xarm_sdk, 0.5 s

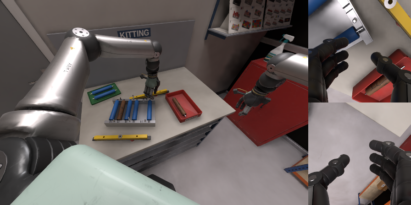R 677 -306 988, 6 -7 -100, 98 -19 8, 32, tips 0 -26 145, 23 24 146, 0 24 146, -23 24 147. L 614 247 976, -2 0 -100, 97 -24 -2, 37, tips 0 28 145, 23 -26 146, 0 -26 146, -23 -26 146. Base. Head 23 48. Camera 129 30 1479, 61 26 -75, 39 -92 0
right.set_servo_cartesian([677.4, -306.2, 987.9, 175.7, 3.4, 78.6])
right.set_gripper_position(219)
right.move_thumb(0.0, -26.0, 145.2)
right.move_index(23.0, 24.2, 146.5)
right.move_middle(0.0, 24.2, 146.2)
right.move_ring(-23.0, 24.2, 146.7)
left.set_servo_cartesian([613.7, 246.8, 976.1, -179.0, 0.1, 76.0])
left.set_gripper_position(249)
left.move_thumb(0.0, 28.2, 144.9)
left.move_index(23.0, -26.5, 146.5)
left.move_middle(0.0, -26.4, 146.3)
left.move_ring(-23.0, -26.4, 146.4)
base.move(0.0, 0.0, 0.0)
head.move(22.8, 47.9)

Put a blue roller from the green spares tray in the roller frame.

right.set_servo_cartesian([677.4, -305.7, 988.1, 175.7, 3.4, 78.6])
right.move_thumb(0.0, -25.9, 145.2)
right.move_index(23.0, 24.5, 146.4)
right.move_middle(0.0, 24.5, 146.1)
right.move_ring(-23.0, 24.3, 146.6)
left.set_servo_cartesian([591.0, 383.4, 977.8, -180.3, 0.1, 97.7])
left.set_gripper_position(248)
left.move_thumb(0.0, 28.1, 144.9)
left.move_index(23.0, -26.1, 146.4)
left.move_middle(0.0, -26.0, 146.2)
left.move_ring(-23.0, -26.0, 146.4)
